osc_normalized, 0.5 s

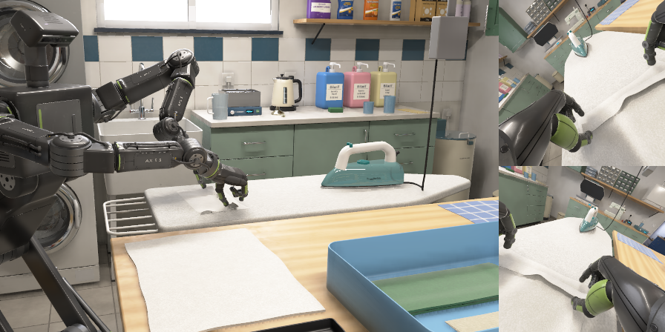R 593 160 24, -8 32 -94, 64 74 20, 19, tips 15 23 124, 15 70 125, 7 44 74, -10 40 65, -21 39 60. L 445 278 25, 12 10 -99, -65 -74 -16, 18, tips 15 -23 124, 15 -70 125, 6 -43 74, -10 -40 66, -22 -39 59. Camera 1248 -1046 462, -44 87 -24, 89 45 1

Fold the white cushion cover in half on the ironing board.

[0.018, 0.025, 0.005, 0.045, -0.040, 0.000, 0.62, 0.000, 0.000, 0.000, 0.000, 0.000, 0.000, 0.000, 0.000, 0.000, 0.000, 0.000, 0.000, 0.000, 0.000, 0.000, 0.020, 0.028, 0.000, 0.084, -0.087, -0.002, 0.62, 0.000, 0.000, 0.000, 0.000, 0.000, 0.000, 0.000, 0.000, 0.000, 0.000, 0.000, 0.000, 0.000, 0.000, 0.000]
